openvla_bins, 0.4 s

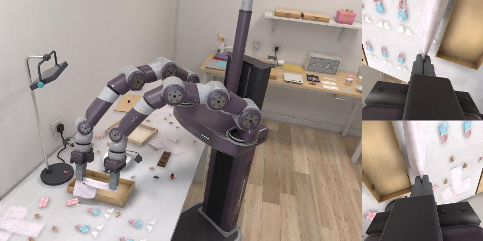R -419 235 1214, -15 96 23, -23 20 -95, 5. L -274 265 1184, -15 96 22, 23 -18 96, 6. Base. Camera 986, 7 -86 -51

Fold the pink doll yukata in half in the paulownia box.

124 134 129 120 127 130 0 123 134 129 113 125 131 19 128 128 128
